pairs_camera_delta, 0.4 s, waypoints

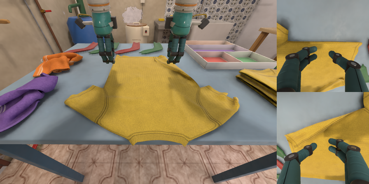R 131 -140 397, 0 65 76, -1 76 -65, 30, tips 0 -24 145, 12 23 146, -12 23 146. L -110 -143 399, 0 65 76, 1 -76 65, 30, tips 0 24 146, 12 -23 147, -12 -23 146. Base. Head 0 41. Camera 228, 0 -75 -66

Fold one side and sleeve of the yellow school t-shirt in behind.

R: position x=+0 y=+0 z=+0 thumb thumb_x=+0 thumb_y=-1 thumb_z=+1 index index_x=+0 index_y=+0 index_z=+0 middle middle_x=+0 middle_y=+0 middle_z=+0 | L: position x=+0 y=+0 z=+0 grip=+1 thumb thumb_x=+0 thumb_y=+0 thumb_z=+0 index index_x=+0 index_y=+0 index_z=+0 middle middle_x=+0 middle_y=+0 middle_z=+0 | base forward=+24 left=+0 turn_left=-0.1 | head pan=+0.0 tilt=+0.1
